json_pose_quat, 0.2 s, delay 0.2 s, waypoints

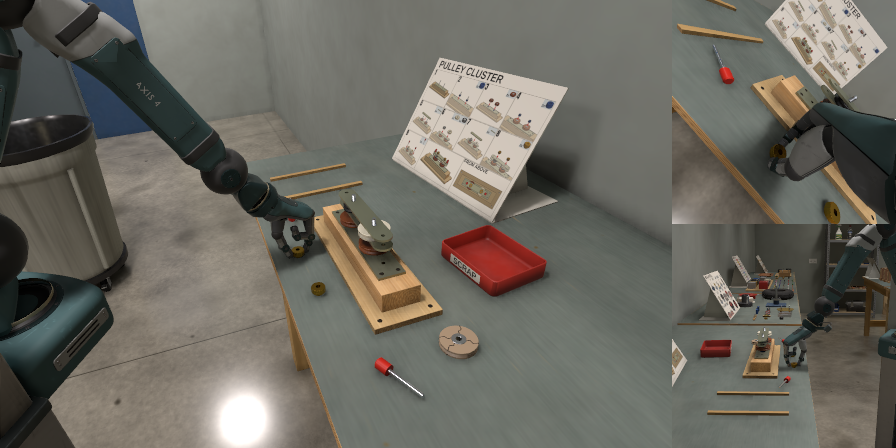R 370 -345 17, 0 0 -100, 64 -76 0, 10, tips 16 29 124, 15 64 125, 7 44 66. Base. Camera -323 -593 505, 84 20 -51, 19 -98 -7
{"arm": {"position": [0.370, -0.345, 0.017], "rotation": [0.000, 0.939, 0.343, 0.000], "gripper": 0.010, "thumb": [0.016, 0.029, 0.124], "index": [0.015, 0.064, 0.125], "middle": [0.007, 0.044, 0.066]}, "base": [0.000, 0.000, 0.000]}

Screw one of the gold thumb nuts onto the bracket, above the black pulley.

{"arm": {"position": [0.370, -0.346, 0.027], "gripper": 0.000, "thumb": [0.016, 0.041, 0.121], "index": [0.017, 0.051, 0.121], "middle": [0.007, 0.045, 0.063]}, "base": [0.000, 0.000, 0.001]}
